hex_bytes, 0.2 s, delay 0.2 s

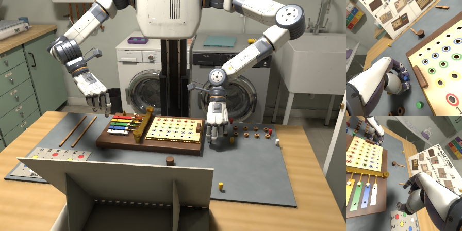R -259 468 895, 1 100 0, 78 0 -63, 30, tips 15 16 124, 15 77 125, 6 44 74, -10 40 66, -22 39 59. L 133 606 925, 0 100 0, 15 0 99, 14, tips 15 -32 124, 24 -60 126, 6 -61 125, -10 -40 66, -22 -39 59. Base. Camera 1490, -1 48 88, 100 2 0

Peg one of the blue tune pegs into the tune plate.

800800800800800800B13800800800800800800800800800800800800800800800800800800800800800F928007FF80180180A7FC800820800800800800800800800800800800
